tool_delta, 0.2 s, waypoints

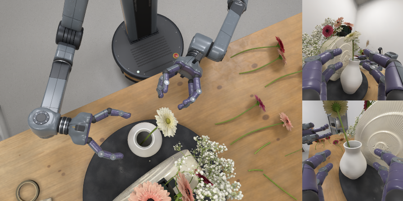R -102 779 31, 96 24 -15, -16 0 -99, 122, tips 22 -70 176, 22 70 176, -22 72 176, -22 -71 176. L 79 726 157, -44 -27 -86, -86 -15 49, 60, tips 22 40 176, 22 -39 176, -22 -39 176, -22 39 176. Camera 1000, 0 98 20, 100 0 0

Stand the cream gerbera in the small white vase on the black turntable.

R499501464500500500501t500500500i500500500m500500500r500501500 L503499488500500500501t500500500i500500500m500500500r500501500
